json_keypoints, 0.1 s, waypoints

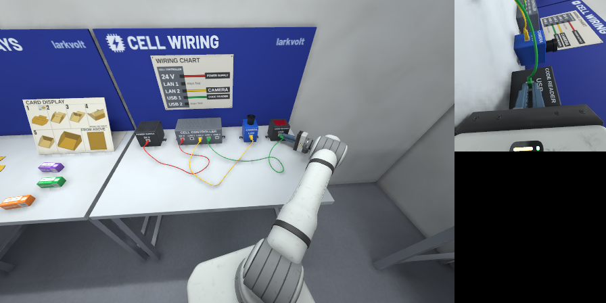R 657 -424 53, 79 61 -7, 10 -2 99, 8. Base. Head -16 43. Camera 0 128 654, 71 -21 -68, -28 -96 0
{"arm": {"points": [562.6, -496.6, 60.7, 656.1, -423.2, 39.1, 658.9, -423.9, 66.6]}, "base": [0.0, 0.0, 0.000], "head": [-0.287, 0.746]}

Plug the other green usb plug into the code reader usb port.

{"arm": {"points": [575.2, -495.9, 58.0, 670.7, -424.2, 42.6, 672.3, -424.7, 62.5]}, "base": [0.9, 0.0, 0.000], "head": [-0.270, 0.746]}
